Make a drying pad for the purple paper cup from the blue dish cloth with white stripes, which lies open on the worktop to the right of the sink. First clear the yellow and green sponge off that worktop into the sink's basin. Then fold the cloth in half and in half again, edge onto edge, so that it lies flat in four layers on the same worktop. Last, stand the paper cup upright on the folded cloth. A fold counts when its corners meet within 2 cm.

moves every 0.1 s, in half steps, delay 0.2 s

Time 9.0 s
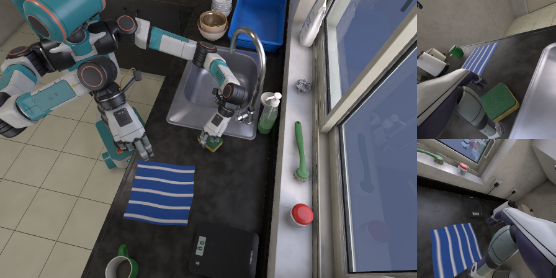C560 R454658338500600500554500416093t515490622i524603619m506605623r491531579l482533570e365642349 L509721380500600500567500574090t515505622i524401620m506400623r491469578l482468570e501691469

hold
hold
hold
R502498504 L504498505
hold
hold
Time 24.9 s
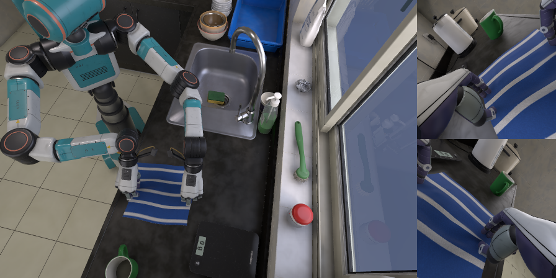C560 R438730325500600500489500401017t516534620i524565622m506565621r492530574l483531566e358678343 L487730321500600500510500600030t515475622i523430623m506430623r492469578l482468570e481693424

Rt500503500i500497500m500497500r500500498l500501501 Lt500496500i500503500m500504500
R498510501t501512496i499493498m500493498r500500497l500501500 Lt500495500i500504500m500505500
R498512501t502518493i499489497m500490497r500500496l501500498 L500510500t500494500i500504500m500506500
Rt502516494i499490497m500491497r500499496l501500497 Lt500494500i500504500m500505500
Rr500499496l501500497 Lt500494500i500504500m500505500
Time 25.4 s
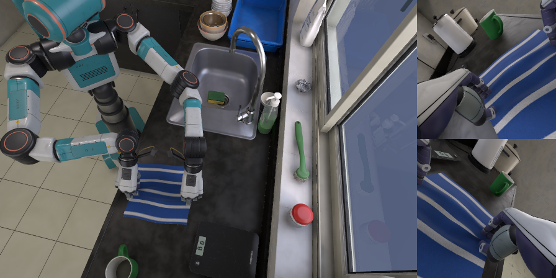C560 R438730325500600499489499401007t516539619i523561622m506561621r492530571l483531563e358678343 L487730321500600500510500600025t515474622i523433623m506434623r492469578l482468570e481693424

Rt500506498i499495499r500499496l501500497 Lt500494500i500505500m500505500
R500512500t500506498i499493499m499497500r500500496 Lt500494499i500505499m500505500
Rt500507497m499496499 Lt500493499i500504499m500505500
R499512503t501508497i499493498m500495499r500500497l500500499 Li500503499m500505500
Rt501510496i499492497m500494498 Lt501495500i500501500m500505500
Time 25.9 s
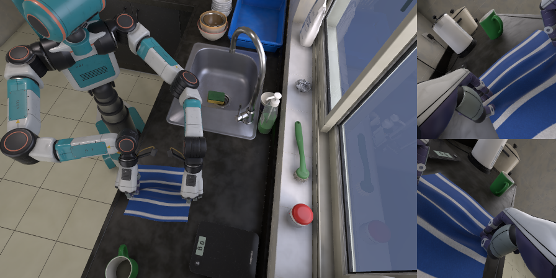C560 R438731325500600499489499401000t517547617i523556621m506555619r492529566l483531558e358679343 L487730321500600500510500600012t514467622i523440622m506442623r492469578l482468570e481693424

Lt501496500i500499500m500505500
Ri499491497 L500512500t501495500m500505500
L500512500t500494500i501500500m500505500
Li500499501
Rt501510496m500495499
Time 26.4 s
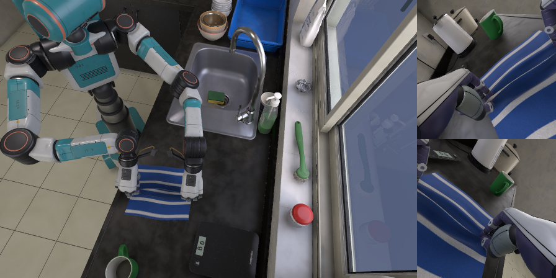C560 R437731325500600499489499401000t517548617i523556621m506552619r492528564l483531557e358679343 L487730321500600500510500600003t515463623i524441622m507449623r492469578l482468570e481693424

Ri498491497 Lt501497499i500501500
Rt501511495m500495498 L500512500i500503499
R501514502i498490497m500495498 Li500504499
Rt501511495 Li500503499
R499512503m499495498 Li500498501
Rt501512495m499495498
hold
